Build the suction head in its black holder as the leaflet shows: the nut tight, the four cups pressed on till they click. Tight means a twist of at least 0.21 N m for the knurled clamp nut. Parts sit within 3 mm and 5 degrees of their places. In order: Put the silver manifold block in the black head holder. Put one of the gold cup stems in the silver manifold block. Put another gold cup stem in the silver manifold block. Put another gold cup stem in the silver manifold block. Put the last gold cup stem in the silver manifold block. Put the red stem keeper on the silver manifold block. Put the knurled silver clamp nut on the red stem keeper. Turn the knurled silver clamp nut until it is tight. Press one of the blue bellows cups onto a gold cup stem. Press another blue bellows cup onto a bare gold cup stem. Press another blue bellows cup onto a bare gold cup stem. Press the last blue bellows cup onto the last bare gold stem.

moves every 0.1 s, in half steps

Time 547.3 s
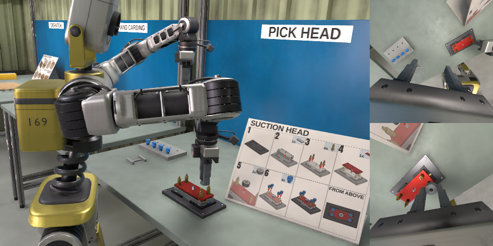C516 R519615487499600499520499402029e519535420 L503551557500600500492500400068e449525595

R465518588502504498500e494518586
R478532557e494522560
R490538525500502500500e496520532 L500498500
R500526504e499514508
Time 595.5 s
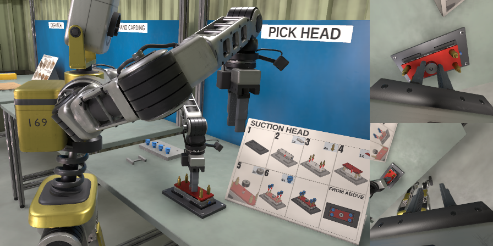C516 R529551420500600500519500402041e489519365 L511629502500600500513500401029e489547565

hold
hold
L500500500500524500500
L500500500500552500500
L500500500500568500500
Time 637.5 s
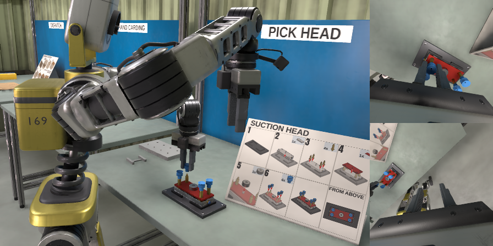C516 R529551420500600500519500402041e489518364 L506618516500600501583501445022e478545580

L500510496
hold
hold
hold
L500504500
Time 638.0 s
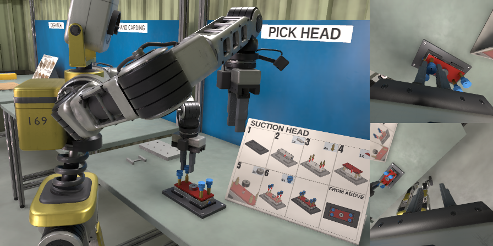C516 R529551420500600500519500402041e489518364 L506619516500600501583501445022e478546580

L500508500
L500510500
L500508500
L500508500
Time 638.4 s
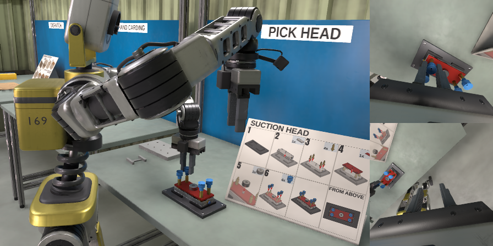C516 R529551420500600500519500402041e489518364 L506621516500600500583501445022e478547579

L500510500
L500510500
L500510500e504498494
hold
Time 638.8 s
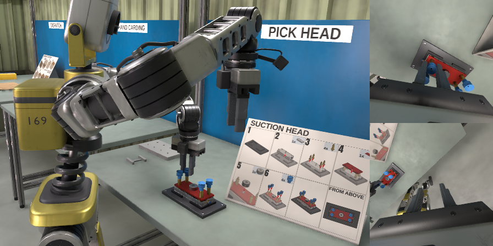C516 R528550420500600500519500402041e489518364 L506622516499600501583501445022e479547579

hold
hold
L500504500
L502498500
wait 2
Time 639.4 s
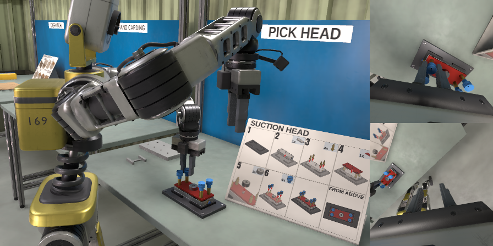C516 R529551420500600500519500402041e489519364 L506622516499600501583501445022e479546579

hold
hold
L500498500500502500515
L500498500500500500510
L500498500
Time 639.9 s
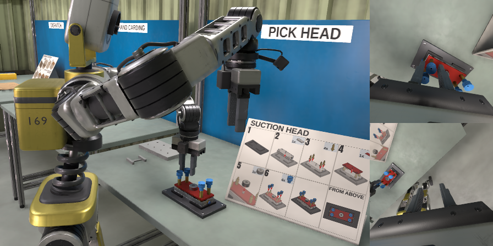C516 R529550420500600500519500402041e489518364 L506621516499600501583501445032e479546579

hold
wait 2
L500482500
L498460500
L488438497
